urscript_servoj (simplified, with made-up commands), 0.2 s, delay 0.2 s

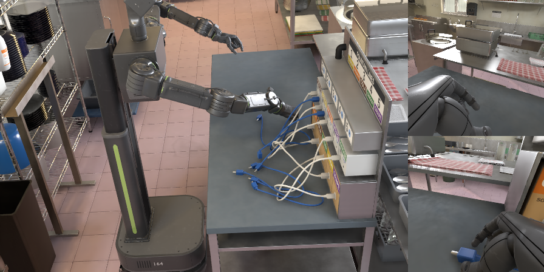R joints 70 9 -101 55 42 -26 100, 665 54 26, 8 56 -83, 99 -15 0, 14, tips 13 20 105, 13 58 106, 6 36 63, -8 33 55, -17 33 50. L joints 52 105 -68 135 34 -31 124, 451 350 231, 46 -55 -69, -77 -64 0, 17, tips 13 -19 104, 13 -60 105, 6 -37 62, -8 -33 56, -18 -33 50. Torso joints 723. Base. Camera 409 -1797 1178, -7 83 -55, 100 2 -9
right: servoj([1.2210, 0.1496, -1.7652, 0.9581, 0.7248, -0.4537, 1.7419])
right: rq_move(210)
right: set_thumb([0.013, 0.020, 0.105])
right: set_index([0.013, 0.058, 0.106])
right: set_middle([0.006, 0.036, 0.063])
right: set_ring([-0.008, 0.033, 0.055])
right: set_little([-0.017, 0.033, 0.050])
left: servoj([0.9075, 1.8254, -1.1861, 2.3478, 0.5935, -0.5333, 2.1693])
left: rq_move(202)
left: set_thumb([0.013, -0.019, 0.104])
left: set_index([0.013, -0.060, 0.105])
left: set_middle([0.006, -0.037, 0.062])
left: set_ring([-0.008, -0.033, 0.056])
left: set_little([-0.018, -0.033, 0.050])
set_torso([0.723])
set_base([0.000, 0.000, 0.0000])

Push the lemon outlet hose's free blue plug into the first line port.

right: servoj([1.2014, 0.1277, -1.7621, 0.9206, 0.7029, -0.4480, 1.7473])
right: set_thumb([0.013, 0.021, 0.105])
right: set_index([0.013, 0.059, 0.106])
right: set_middle([0.006, 0.036, 0.062])
right: set_ring([-0.008, 0.034, 0.056])
right: set_little([-0.018, 0.033, 0.050])
left: rq_move(203)
left: set_thumb([0.012, -0.019, 0.104])
left: set_index([0.012, -0.060, 0.105])
left: set_middle([0.005, -0.036, 0.063])
set_base([0.000, 0.000, 0.0002])
